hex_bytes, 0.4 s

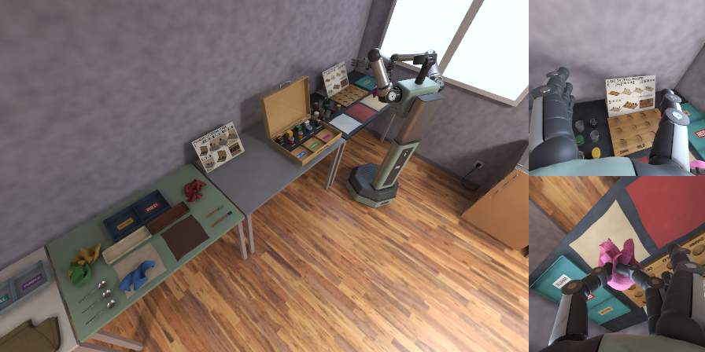R 1251 1366 2427, 0 100 0, -99 0 -14, 0, tips 0 -12 143, 23 77 145, 0 5 143, -23 78 145. L 892 1066 2351, -44 17 88, 89 0 45, 126, tips 0 76 145, 23 -74 147, 0 -74 147, -23 -74 147. Base. Camera 1618, -1 76 65, 100 1 0

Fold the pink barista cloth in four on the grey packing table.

85487155D800800800FFF800800800800800800800800800800800800800800800800800800000800800800800800800800800800800800800800800800
